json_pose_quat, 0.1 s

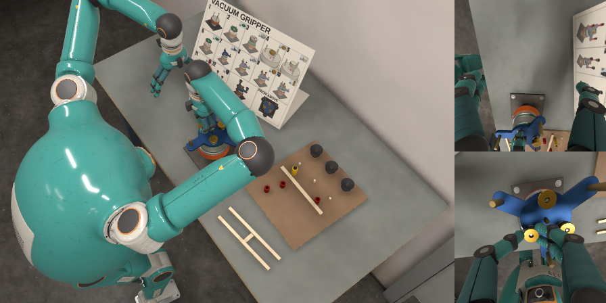R 379 35 151, 0 0 -100, 0 -100 0, 17, tips 0 -18 145, 12 15 147, -12 17 146. L 384 218 163, -1 0 -100, 100 9 -1, 126, tips 0 84 140, 12 -83 141, -12 -83 141. Base. Camera 63 -672 1284, 25 44 -86, 87 -50 0
{"right": {"position": [0.379, 0.035, 0.151], "rotation": [0.000, -1.000, -0.001, 0.002], "gripper": 0.017, "thumb": [0.000, -0.018, 0.145], "index": [0.012, 0.015, 0.147], "middle": [-0.012, 0.017, 0.146]}, "left": {"position": [0.384, 0.218, 0.163], "rotation": [0.005, -0.676, -0.737, 0.003], "gripper": 0.126, "thumb": [0.000, 0.084, 0.140], "index": [0.012, -0.083, 0.141], "middle": [-0.012, -0.083, 0.141]}, "base": [0.000, 0.000, 0.000]}

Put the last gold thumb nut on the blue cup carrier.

{"right": {"position": [0.379, 0.035, 0.150], "rotation": [0.001, -0.976, 0.216, 0.002], "gripper": 0.002, "thumb": [0.000, -0.008, 0.142], "index": [0.012, 0.010, 0.145], "middle": [-0.012, 0.006, 0.143]}, "left": {"position": [0.384, 0.218, 0.164], "rotation": [0.004, -0.676, -0.737, 0.003], "thumb": [0.000, 0.084, 0.141], "index": [0.012, -0.082, 0.142], "middle": [-0.012, -0.083, 0.142]}}
